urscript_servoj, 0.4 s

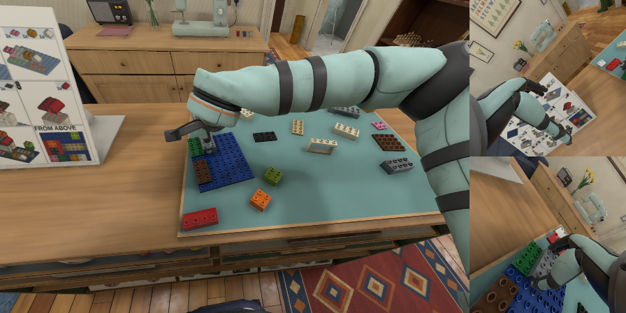R joints 120 46 -86 107 -138 86 -123, 564 3 32, 0 -1 -100, 98 20 0, 53, tips 13 7 104, 18 72 105, 3 72 105. L joints 131 84 -55 96 145 -136 94, 503 278 332, 0 0 -100, -100 0 0, 81, tips 13 10 103, 18 -89 104, 3 -90 105. Torso joints 105. Base. Head -9 32. Camera 252 -12 345, 62 -13 -77, -14 -99 5
servoj([2.1005, 0.8085, -1.5030, 1.8695, -2.4066, 1.5031, -2.1445]) # right
rq_move(88) # right
set_thumb([0.013, 0.007, 0.104]) # right
set_index([0.018, 0.072, 0.105]) # right
set_middle([0.003, 0.072, 0.105]) # right
servoj([2.2942, 1.4681, -0.9589, 1.6671, 2.5343, -2.3649, 1.6394]) # left
rq_move(0) # left
set_thumb([0.013, 0.010, 0.103]) # left
set_index([0.018, -0.089, 0.104]) # left
set_middle([0.003, -0.090, 0.105]) # left
set_torso([0.105])
set_base([0.000, 0.000, 0.0000])
set_head([-0.1490, 0.5511])

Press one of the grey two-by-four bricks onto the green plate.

servoj([2.1173, 0.8139, -1.4959, 1.8672, -2.3877, 1.5119, -2.1582]) # right
rq_move(32) # right
set_thumb([0.013, -0.003, 0.105]) # right
set_index([0.018, 0.080, 0.106]) # right
set_middle([0.003, 0.081, 0.106]) # right
servoj([2.2958, 1.4684, -0.9593, 1.6672, 2.5356, -2.3660, 1.6403]) # left
set_base([0.000, 0.000, 0.0004])
